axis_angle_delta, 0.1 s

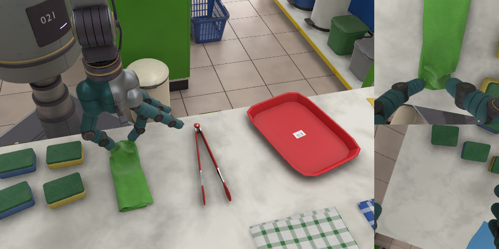R 523 -663 276, 0 0 -100, 34 94 0, 202, tips 0 -119 232, 37 116 235, 0 116 235, -37 116 235. L 602 -209 64, 0 1 -100, -54 -84 -1, 37, tips 0 31 232, 37 -163 207, 0 -35 235, -37 -156 214. Camera 1102 -658 797, -37 58 -72, 85 53 0

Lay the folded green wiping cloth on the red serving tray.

right position: 0.0 0.0 0.0; rotation: 0.69 -0.04 0.72 0.1; thumb: 0.0 0.0 0.0; index: 0.0 0.0 0.0; middle: 0.0 0.0 0.0; ring: 0.0 0.0 0.0
left position: 0.1 0.3 -1.6; rotation: -0.64 -0.68 0.36 0.2; gripper: 3.9; thumb: 0.0 0.5 0.0; index: 0.0 -0.1 0.0; middle: 0.0 0.3 0.0; ring: 0.0 -0.8 -0.7
